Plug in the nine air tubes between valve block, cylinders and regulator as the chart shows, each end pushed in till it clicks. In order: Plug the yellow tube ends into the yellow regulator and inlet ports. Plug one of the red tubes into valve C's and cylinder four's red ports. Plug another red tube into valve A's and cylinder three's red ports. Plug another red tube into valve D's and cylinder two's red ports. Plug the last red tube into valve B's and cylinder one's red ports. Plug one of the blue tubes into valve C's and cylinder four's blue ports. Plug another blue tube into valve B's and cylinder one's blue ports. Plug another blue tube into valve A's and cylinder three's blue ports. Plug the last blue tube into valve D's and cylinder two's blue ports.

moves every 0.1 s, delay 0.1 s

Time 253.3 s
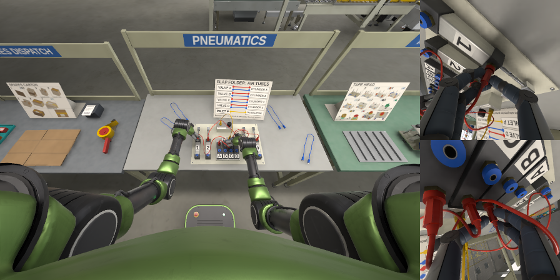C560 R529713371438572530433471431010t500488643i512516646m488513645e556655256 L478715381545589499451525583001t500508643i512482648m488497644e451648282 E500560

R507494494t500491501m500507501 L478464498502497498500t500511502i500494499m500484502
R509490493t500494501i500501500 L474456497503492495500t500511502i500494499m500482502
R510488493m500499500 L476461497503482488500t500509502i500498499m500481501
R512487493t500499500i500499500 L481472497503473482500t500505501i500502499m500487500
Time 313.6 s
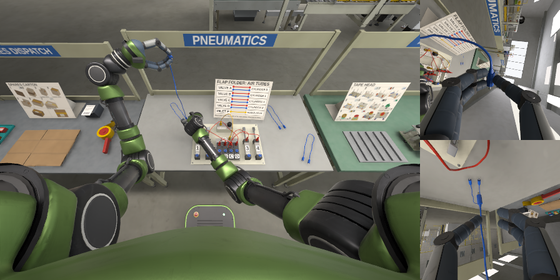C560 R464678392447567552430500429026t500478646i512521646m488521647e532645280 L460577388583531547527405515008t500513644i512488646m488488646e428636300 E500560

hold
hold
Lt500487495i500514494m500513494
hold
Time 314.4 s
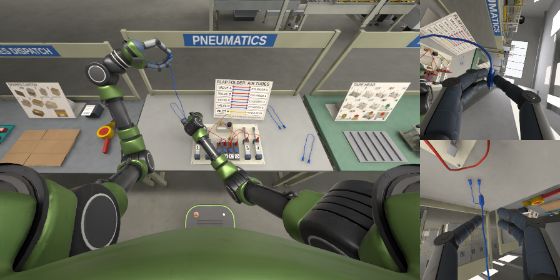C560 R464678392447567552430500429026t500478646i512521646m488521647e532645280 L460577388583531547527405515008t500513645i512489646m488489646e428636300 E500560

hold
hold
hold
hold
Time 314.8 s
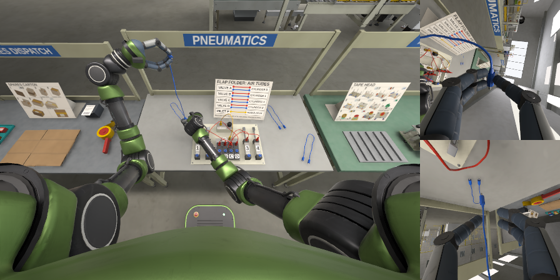C560 R464678392447567552430500429026t500478646i512521646m488521647e532645280 L460577388583531547527405515008t500513645i512489646m488489646e428636300 E500560

hold
hold
hold
hold
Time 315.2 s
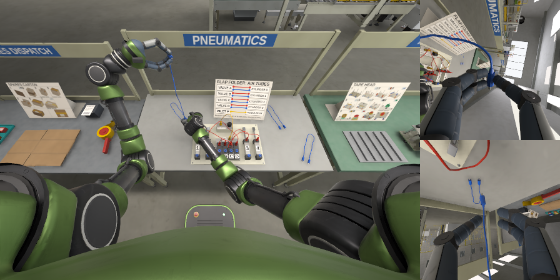C560 R464678392447567552430500429026t500478646i512521646m488521647e532645280 L460577388583531547527405515008t500513645i512489646m488489646e428636300 E500560

hold
hold
hold
R498512513501495497500
R494524526501490495500
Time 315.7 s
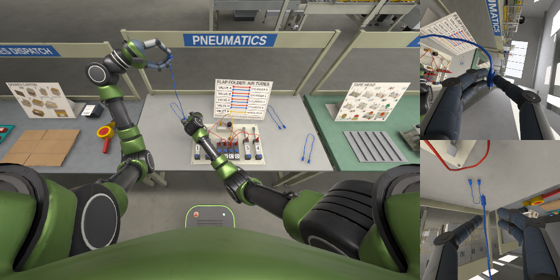C560 R464678392447567552430500429026t500478646i512521646m488521647e532645280 L460577388583531547527405515008t500513645i512489646m488489646e428636300 E500560

R490532532501487494500
R488530528500488494500
R488524519499491496500
R491516512
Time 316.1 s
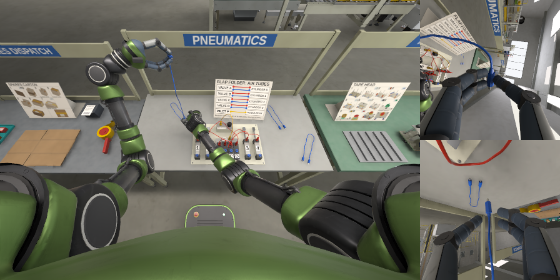C560 R460688402445570546440504420026t500478646i512521646m488521647e527639290 L460577389582531547527405515008t500513645i512489646m488489646e428636300 E500560

R495509505 L502498497
R497504501
hold
hold
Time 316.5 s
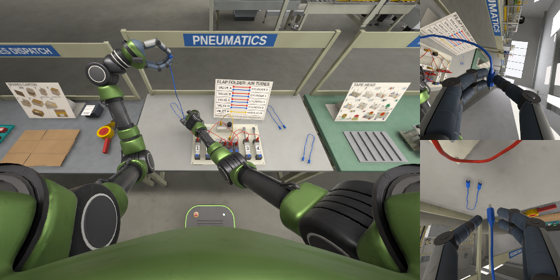C560 R457693405444571543443505418026t500478646i512521646m488521647e524634295 L460576388582531547527405515008t500513645i512489646m488489646e429636299 E500560

hold
hold
hold
R502498499
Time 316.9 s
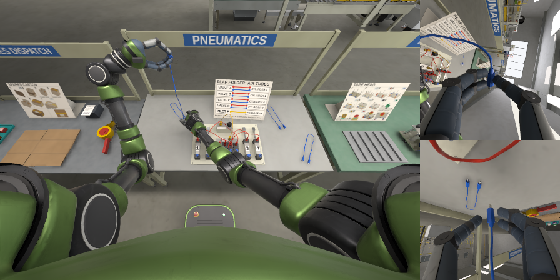C560 R457693405444571543443505418026t500478646i512521646m488521647e524633296 L460577388583531547527405515008t500513645i512489646m488489646e429636300 E500560

hold
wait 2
R500499499
R498499498500500501500t500505500i500496500m500496500
R498498498i500495500m500495500
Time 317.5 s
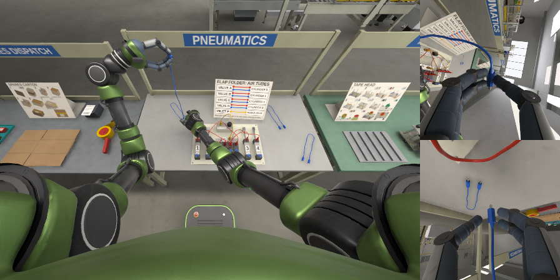C560 R457693405444571543443505418026t500478646i512521646m488521647e524633296 L460576388582531547527405515008t500513645i512489646m488489646e428636300 E500560

R500498498500500501500t500505500
Rt500506500i500495500m500495500
Rt500505500i500495500m500495500
R501499499t500505500i500495500m500495500
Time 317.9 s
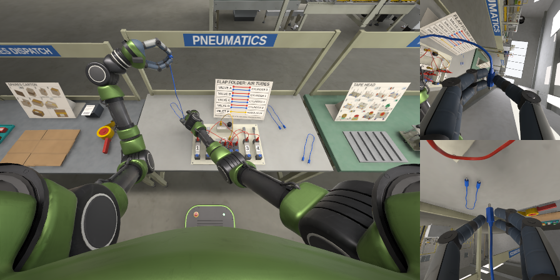C560 R456693405444571543443504418014t500484646i512515647m488515647e524633296 L460576388583531547527405515008t500513645i512489646m488489646e429636300 E500560

Rt500506500i500495500m500495500
Rt500501500i500495500m500498500
Ri500495500m500500499
Rt500505498i500497499m500495498
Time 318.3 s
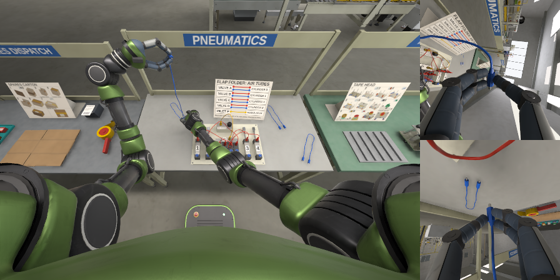C560 R456693405444571543443504418008t500487646i512511647m488513647e524633296 L460576388583531547527405515008t500513645i512489646m488489646e429636300 E500560

Rt500513495i500494497m500491497
Rt500515493i500493496m500489496
Rt500513494
Ri500492497
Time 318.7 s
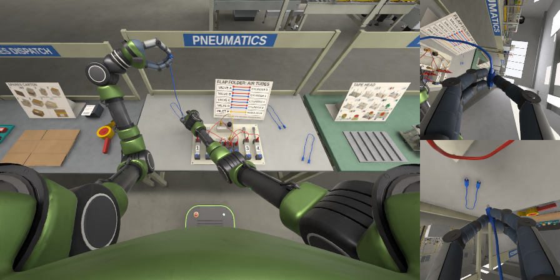C560 R456693405444571543443504418003t500491645i512509646m488512647e524633296 L460576388583531547527405515008t500513645i512489646m488489646e429636300 E500560

Li500514493m500512495
Ri500492496m500489496
hold
hold
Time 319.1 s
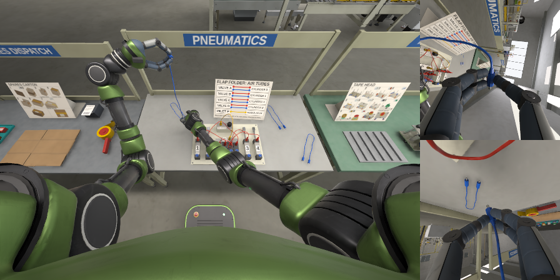C560 R456693405444571543443504418003t500491645i512509646m488512647e524633296 L460576388583531547527405515008t500514645i512489646m488489646e429636300 E500560

hold
R510485493507498499500 L487509493504494503500
R519470487515496498500t500512494i500491496m500488495 L471520487508488507500
R529453479522494494500 L456533480512482511500
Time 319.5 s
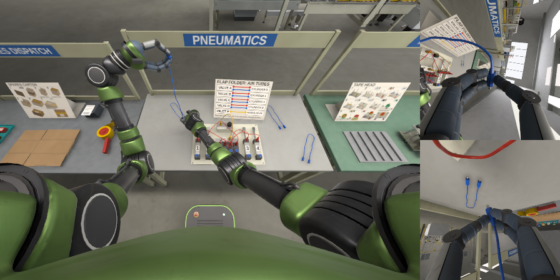C560 R458691404444569545444508417003t500491645i512509646m488512647e524634294 L457578387580531551528405514008t500514645i512489646m488489646e428636298 E500560

R533442474525493490500t500514494i500490496m500486495 L450540475514479514500
R535436472526493486500t500515493i500488495m500485494 L451549472514477516500
R534434473527494482500 L456555472513477518500
R533433474527495478500 L468562472511480519500
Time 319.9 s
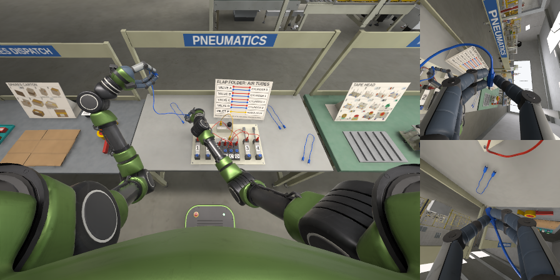C560 R469671397448561559454538420002t500492644i512509646m488513647e535647279 L440593380559532574541409508008t500514645i512489646m488489646e429646282 E500560

R531433474527497475500 L481567471509483520500
R530432473526498473500 L499571471507487521500
R529431472526500472500 L514570471507491522500
R528430471525502471500 L528568473507496523500
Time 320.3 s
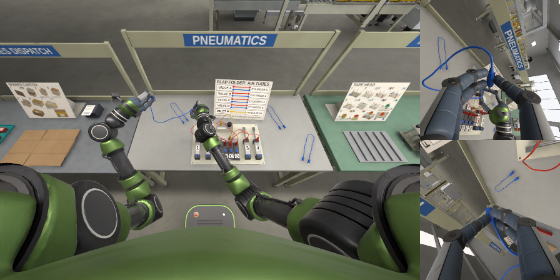C560 R480648388463554575474572436002t500492644i512509646m488513647e542652266 L433617371534534587560420508008t500514645i512489646m488489646e439654258 E500560

R527431472525504470500 L537565475507500524500
R525431472524506470500 L545562478507505525500
R523431473524507470500 L550560480508508525500
R523431473523509472500 L554557483510512524500
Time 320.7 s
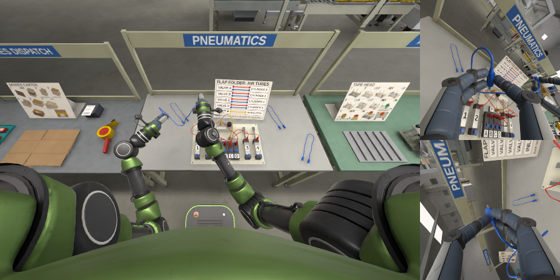C560 R489624380484539591502592461002t500492644i512509646m488513647e546654260 L445640363524535591580441502008t500514645i512489646m488489646e449655238 E500560

R522431473522511473500 L556554484511514523500
R521431473522513475500 L559550486513517522500
R520431473521514477500 L561548487514518521500
R519431473521514480500 L563547489514520520500
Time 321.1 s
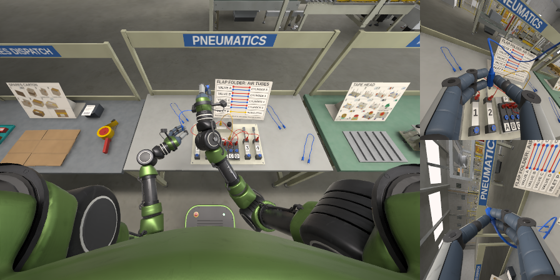C560 R497599371506515599529594484002t500492644i512509646m488513647e546654258 L465659358530529591592466480008t500514645i512489646m488489646e450653227 E500560

R518431473520514483500 L563545489513521518500
R517434475518514486500 L561542490512521515500
R515439477516513490500 L557539491511519512500
R512450480513511493500 L548532493508516508500
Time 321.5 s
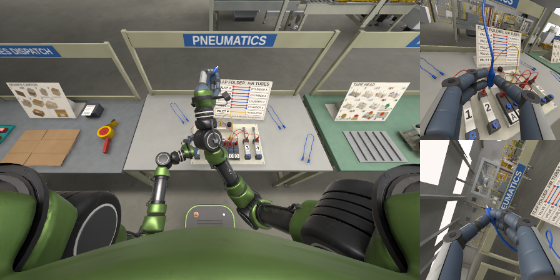C560 R503575362523490597546589498002t500492644i512509646m488513647e544653260 L487675355546523586589491455008t500514645i512489646m488489646e446653228 E500560

R509461484510508496500 L536524495505512506500t500490496i500510495m500509496
R506477490 L521513497503508503500t500497499i500503499m500503499
R504488494503502500500 Lt500501500i500499500m500499500
R502497497 Lt500502500i500498500m500498500
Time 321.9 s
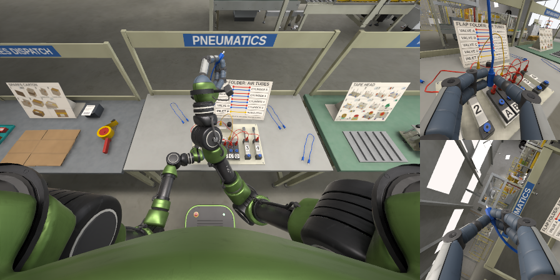C560 R506563357531478593551586503002t500492644i512509646m488513647e540652263 L499683353555521581582500443009t500514645i512488646m488488646e445654233 E500560

L501499499t500503500i500497500m500497500
Lt500504500i500496500m500496500
Lt500505500i500493500m500493500
Lt500504500
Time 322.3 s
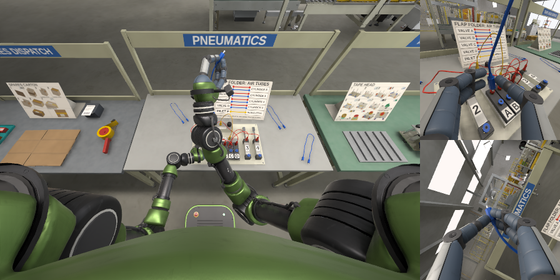C560 R507562357531478592550586504002t500492644i512509646m488513647e540652263 L500683353556521580582500443016t500518645i512485646m488485646e445654234 E500560

L500499499t500503500i500495500m500495500
Li500497501
hold
hold
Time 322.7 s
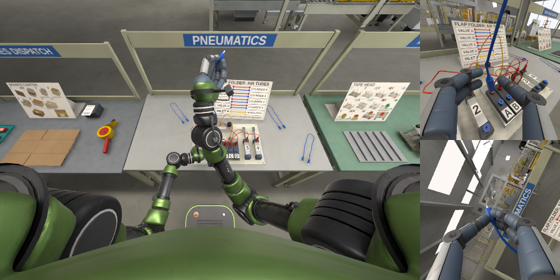C560 R507562357531478592551586503002t500492644i512509646m488513647e540652263 L499683353556521580582500443025t500522645i512479646m488479646e445654234 E500560

L499499497
L494497490
L490495484501500502500
L489494483508502510500
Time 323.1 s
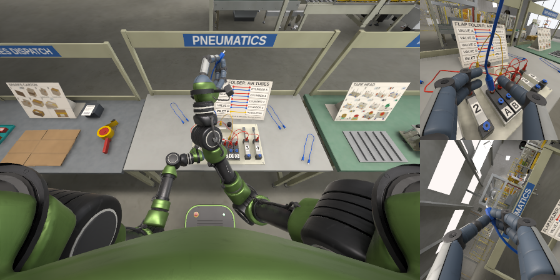C560 R507562357531478592550586503002t500492644i512509646m488513647e540652263 L498683351556521580582500443026t500522645i512479647m488479646e445654233 E500560

L492495486516504520500
L495496491522506527500
L497497494523507530500
L498497496524509531500
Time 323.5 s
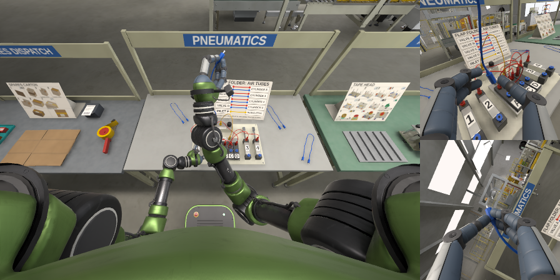C560 R507562357531478592551586504002t500492644i512509646m488513647e540652263 L495681347555519581576530442026t500522645i512479647m488479646e444653227 E500560

L498497496523510531500
L498497496523511531500
L498497496523511531500
L498496497522511532500
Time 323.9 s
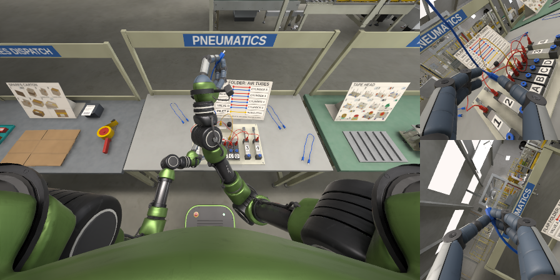C560 R507562357531478592550586503002t500492644i512509646m488513647e540652263 L495680346558517579549570448026t500522645i512479647m488479646e444653225 E500560

L499496497522512532500
L499495498521513532500
L499496498520514531500
L499495498520514531500
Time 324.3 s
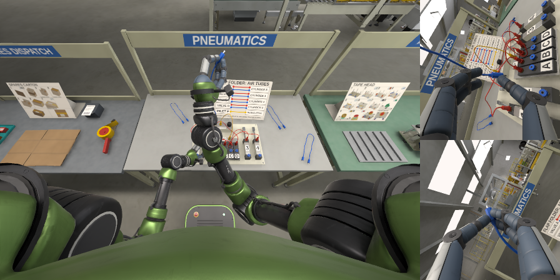C560 R507562357531478592550586504002t500492644i512509646m488513647e540652263 L494679345563520575510594466026t500522645i512479647m488479646e442653225 E500560

L500495499519514532500
L500494499519515532500
L501494500518515532500
L501494500518516532500
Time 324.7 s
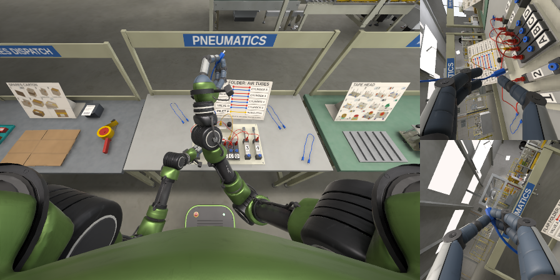C560 R507562357531478592551586503002t500492644i512509646m488513647e540652263 L494678345567529568469595491026t500522645i512479647m488479646e441653225 E500560

L501494501517516533500
L502494501517516533500
L502495501516515533500
L503495501515515533500
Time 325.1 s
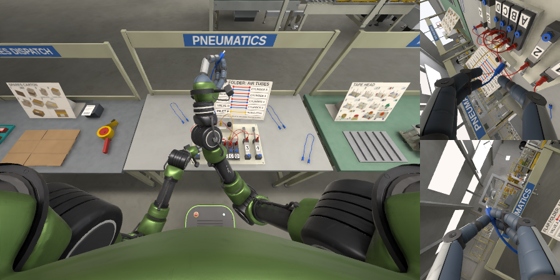C560 R507562357531478592550586503002t500492644i512509646m488513647e540652263 L494676346566542562436574518026t500522645i512479647m488479646e439653227 E500560

L503494502515515534500
L503494502514515535500
L504494502514514535500
L504494502513513533500
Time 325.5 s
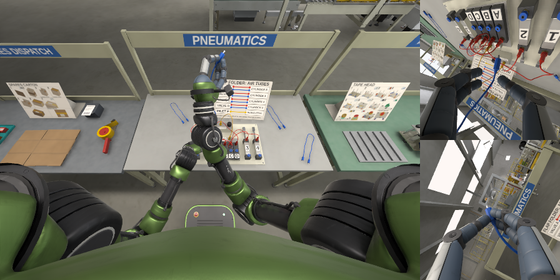C560 R507562357531478592550586503002t500492644i512509646m488513647e540652263 L495675346557557559418538543026t500522645i512479647m488479646e438654231 E500560

L504495502512512531500
L503496501508509522500
L502497500505505513500
hold
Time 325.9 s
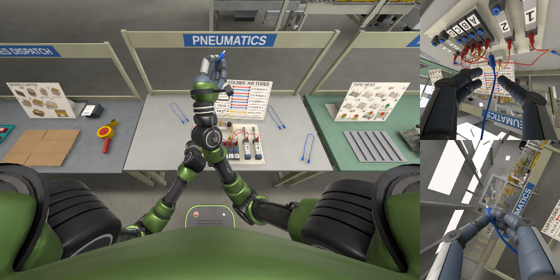C560 R507562357531478592550586503002t500492644i512509646m488513647e540652263 L495674347544567560417503556026t500522645i512479647m488479646e438654234 E500560

L500499499501500502500
hold
hold
L501500499
hold
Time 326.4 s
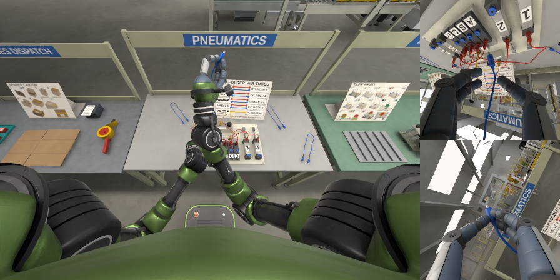C560 R507562357531478592550586503002t500492644i512509646m488513647e540652263 L495674348542567561418500557026t500522645i512479647m488479646e438654235 E500560

hold
hold
R499499498 L500499499
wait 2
L500500499
R501500499
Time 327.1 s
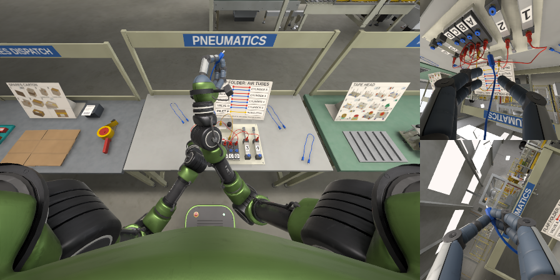C560 R506562357531478592550586503002t500492644i512509646m488513647e539652263 L495674348542567561418500557026t500522645i512479647m488479646e438654235 E500560

hold
L500504501496500497500
L499511505489500491500
L499517509483500487500
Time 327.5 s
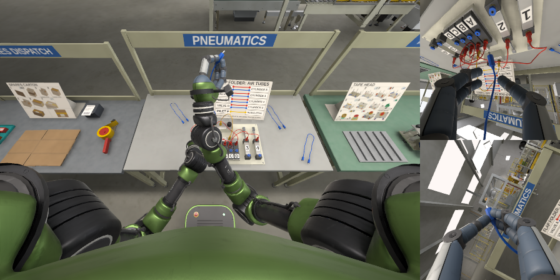C560 R506563357531478592550586503002t500492644i512509646m488513647e540652263 L495674348542568560418501557026t500522645i512479647m488479646e438654235 E500560

L501519511481500484500
L504518511485501487500
L507515509491501492500
L507510505
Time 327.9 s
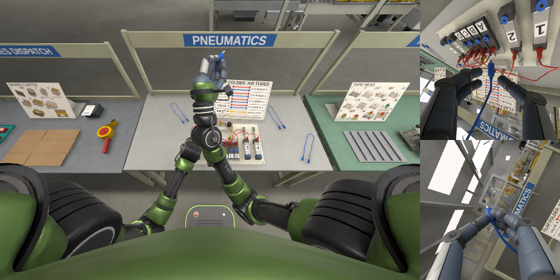C560 R506563357531478592550586503002t500492644i512509646m488513647e540652263 L496681351554570546420526554026t500522645i512479647m488479646e443655240 E500560

L505505502
hold
hold
L500500499
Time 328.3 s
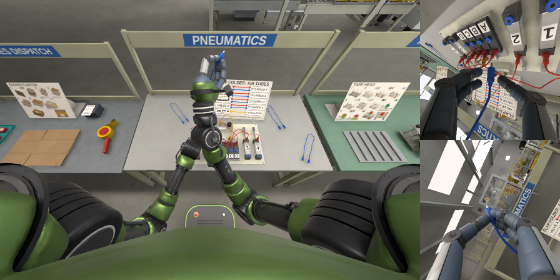C560 R506563357531478592550586503002t500492644i512509646m488513647e540652263 L497684353557570544421530554026t500522645i512479647m488479646e444655242 E500560

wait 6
L500499499
hold
hold
L500499499t500496501i500506500m500504501
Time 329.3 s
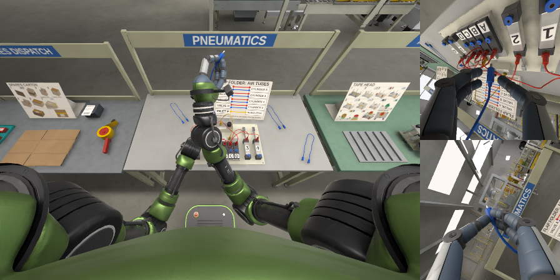C560 R506563357531478592550586503002t500492644i512509646m488513647e540652263 L497684353556570544421530554026t500522645i512479647m488479646e444655242 E500560

hold
Lt500496500m500504500
Lt500494500i500506500m500506500
Lt500494500i500506500m500506500
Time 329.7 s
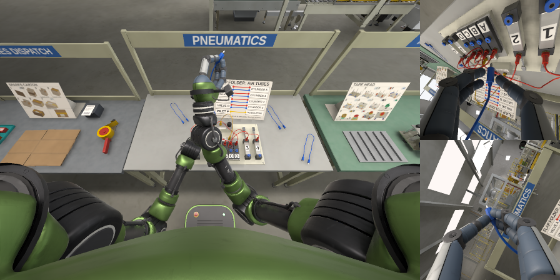C560 R506563357531478592550586503002t500492644i512509646m488513647e540652263 L497684353556570544421530554018t500518646i512484647m488483647e444655242 E500560

Li500506500
Lt500494500i500506500m500506500
Lt500499499i500501499m500506499
Lm500506499
